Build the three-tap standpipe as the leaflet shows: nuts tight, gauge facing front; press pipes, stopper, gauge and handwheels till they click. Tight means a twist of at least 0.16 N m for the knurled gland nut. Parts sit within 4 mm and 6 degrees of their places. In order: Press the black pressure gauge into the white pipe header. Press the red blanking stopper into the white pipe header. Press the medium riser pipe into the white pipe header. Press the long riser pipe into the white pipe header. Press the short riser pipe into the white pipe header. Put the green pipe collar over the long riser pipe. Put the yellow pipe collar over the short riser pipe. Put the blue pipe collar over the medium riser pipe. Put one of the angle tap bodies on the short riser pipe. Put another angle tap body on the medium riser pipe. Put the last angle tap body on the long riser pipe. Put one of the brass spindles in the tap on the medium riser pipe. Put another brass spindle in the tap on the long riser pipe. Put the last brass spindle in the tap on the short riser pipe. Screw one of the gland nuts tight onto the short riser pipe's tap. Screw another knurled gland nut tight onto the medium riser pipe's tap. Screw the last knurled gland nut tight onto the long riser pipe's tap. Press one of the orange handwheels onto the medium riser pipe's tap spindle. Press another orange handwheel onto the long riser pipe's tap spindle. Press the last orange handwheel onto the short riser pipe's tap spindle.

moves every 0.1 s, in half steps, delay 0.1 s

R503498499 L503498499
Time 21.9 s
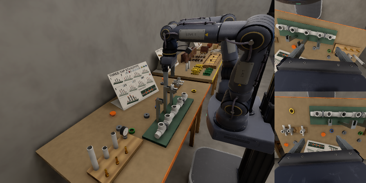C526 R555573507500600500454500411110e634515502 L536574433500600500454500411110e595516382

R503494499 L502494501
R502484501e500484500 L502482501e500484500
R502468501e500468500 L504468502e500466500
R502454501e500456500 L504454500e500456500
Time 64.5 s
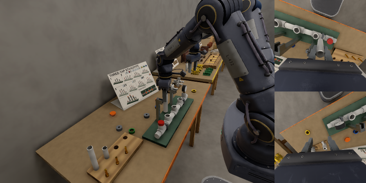C526 R596596519500600500419500442052e642498469 L532602431500600499466500406024e557498370

L516552517
L503534499
L500512496
hold
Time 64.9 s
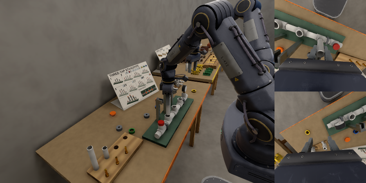C526 R596596519500600500419500442052e642498468 L535611435500600500468500405024e557503379

hold
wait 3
L498498495
hold
hold
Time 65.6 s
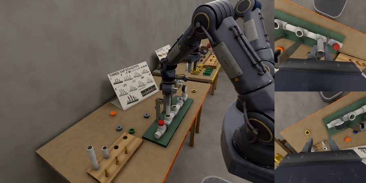C526 R596596519500600500419500442052e642498468 L535611435500600500468500405024e557503378

L501500498
hold
L501500498
L498502499
L496504498501500498500
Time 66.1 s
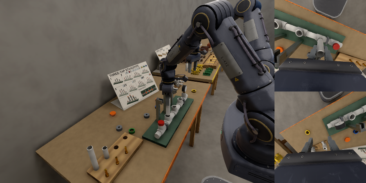C526 R596596519500600500419500442052e642498468 L535611435500600500468500405024e557503379

L496506498
L498508499
L500510500
L501510498
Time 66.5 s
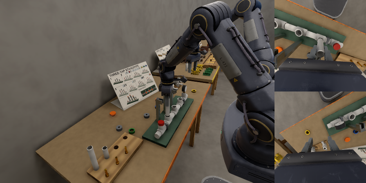C526 R596596519500600500419500442052e642498468 L534613436501600500468500405024e556504379

L502510496
L502510496
L501510498
L501510498
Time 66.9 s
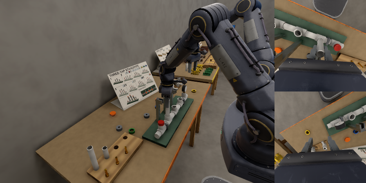C526 R596596519500600500419500442052e642498468 L534615436501600500468500405024e556505380

L501510498
L501510498
L501510498
L501510498
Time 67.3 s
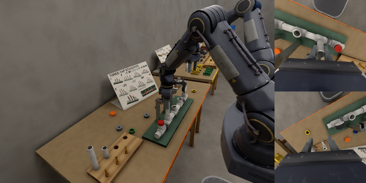C526 R596596519500600500419500442052e642498468 L534617436501600500468500405024e555506382

L501510498
L501510498
L501510498
L501514498
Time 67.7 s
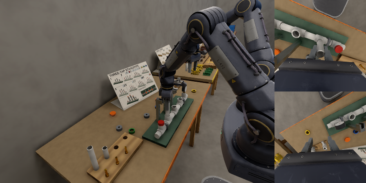C526 R596596519500600500419500442052e642498468 L534619435501600500468500405024e555507383

L501516498
L500500500
hold
hold
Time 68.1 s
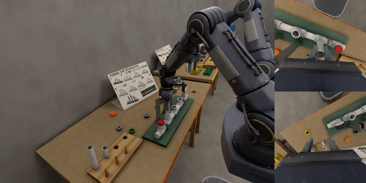C526 R596597519500600500419500442052e641499469 L534619435501600500468500405024e555507382

hold
hold
hold
L501498498
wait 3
L501498498500500500517
hold
hold
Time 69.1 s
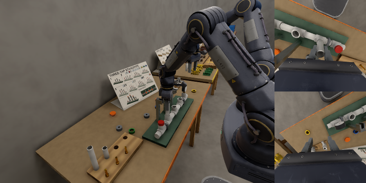C526 R596596519500600500419500442052e642498468 L534619435501600500468500405024e555507382

hold
hold
hold
hold
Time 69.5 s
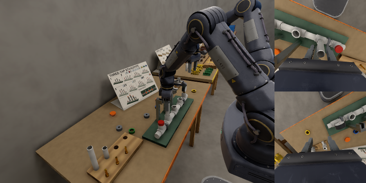C526 R596596519500600500419500442052e642498468 L534619436501600500468500405041e555507382

hold
L501476498
L500448500500500500508
L495424497
L486418488
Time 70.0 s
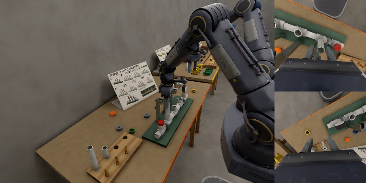C526 R596596519500600500419500442052e642498468 L534613436501600500468500405041e556505380

L454428471
L424446456
L408464446
L403472444500502500500
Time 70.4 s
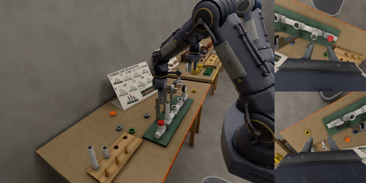C526 R596596519500600500419500442052e642498468 L523599430501600500468500405049e555500371

L400478440
L399484437
L403488435
L405488431
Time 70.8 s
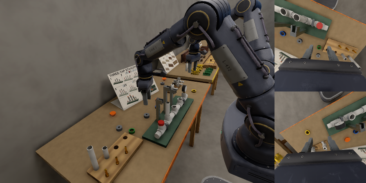C526 R596596519500600500419500442052e642498468 L502595418501600500467500405049e547501364

L409492431
L408496424
L414498422500502500500
L413498418
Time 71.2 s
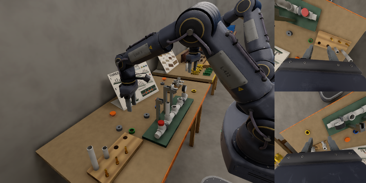C526 R596596519500600500419500442052e642498468 L483594404501600500467500406049e540504359

L416498421
L416500421
L417502424
L416506426
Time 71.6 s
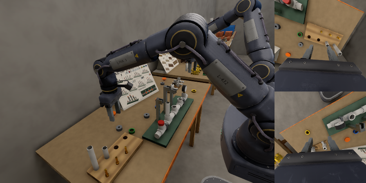C526 R596596519500600500419500442052e642498468 L465594388501600500467501406049e531510353

L414512425501498503500
L415520427
L421536430499498502500
L432552440
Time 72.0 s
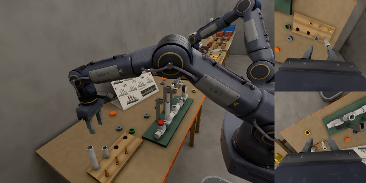C526 R596596519500600500419500442052e642498468 L447597373501600500467501405049e522521349

L459560462499498502500
L482556482
L497534496
hold
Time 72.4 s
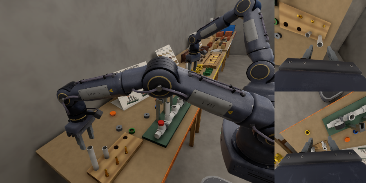C526 R596596519500600500419500442052e642498468 L439609366501600500468500405049e514534348

hold
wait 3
L504498502
hold
hold
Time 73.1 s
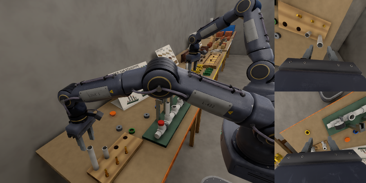C526 R596596519500600500419500442052e642498468 L439610366500600500468500405049e514534348

hold
L503518499
L504542500
L504558500
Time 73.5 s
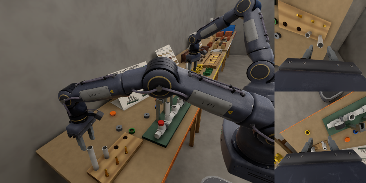C526 R596596519500600500419500442052e642498468 L439611366500600500468500405049e514534348

L504560502
L503550499
L503536499
L501516498
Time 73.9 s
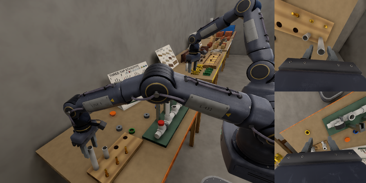C526 R596596519500600500419500442052e642498468 L440623367500600500468500405049e512539349

hold
L503498499
L503498499500500500465
L503498499
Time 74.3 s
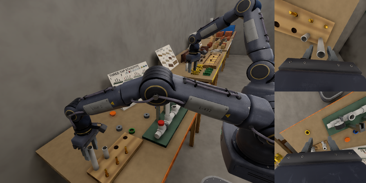C526 R596596519500600500419500442052e642498468 L440625367500600500468500405049e512540349

hold
hold
hold
hold
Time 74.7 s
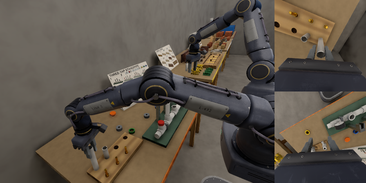C526 R596596519500600500419500442052e642498468 L440625367500600500468500405025e512540349

hold
hold
L501474498
L503446499
L513416506
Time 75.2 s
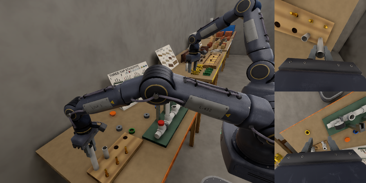C526 R595596519500600500419500442052e642498468 L439622367500600500468500405024e512540349

L528404516500498500500
L546402529500496500500
L562412537501496498500
L574426545501496498500
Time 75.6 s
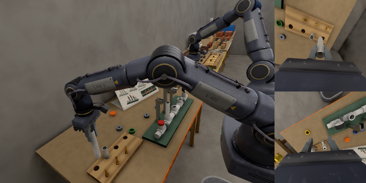C526 R596596519500600500419500442052e642498468 L446603371500600500470500405024e518527349

L580434550500494500500
L583446554500494500500
L584452557501494498500
L585458559501496498500
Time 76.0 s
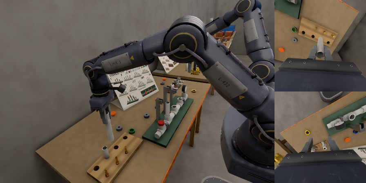C526 R596596519500600500419500442052e642498468 L462591382500600500474500404024e530511350

L588460561500496500500
L590462562500496500500
L591462560501494498500
L592462558
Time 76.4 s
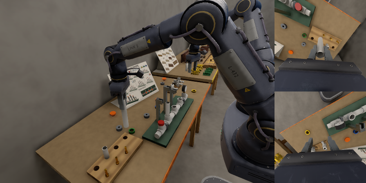C526 R596596519500600500419500442052e642498468 L480583394500600500477500403024e540501351

L593462557
L596464554500498500500
L600468551
L601470549
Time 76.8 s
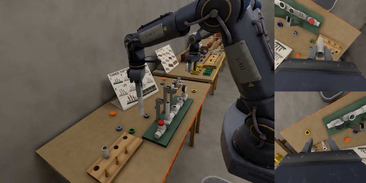C526 R596596519500600500419500442052e642498468 L499576406500600500479500402024e550495351

L600474547501502498500
L601476547501504498500
L601482547498506499500
L600492551500508500500
